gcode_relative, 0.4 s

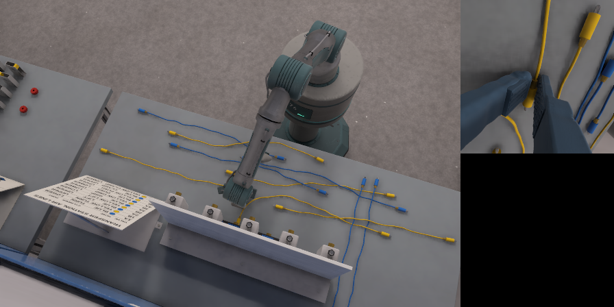R 605 64 13, -33 -11 -94, -89 -29 34, 10. Base. Camera 946 328 1437, -27 -26 -93, -60 80 -5

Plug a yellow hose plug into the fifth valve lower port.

G91 G1 X-5.5 Y-20.6 Z56.8 A0.0 B0.0 C0.0 S0.0
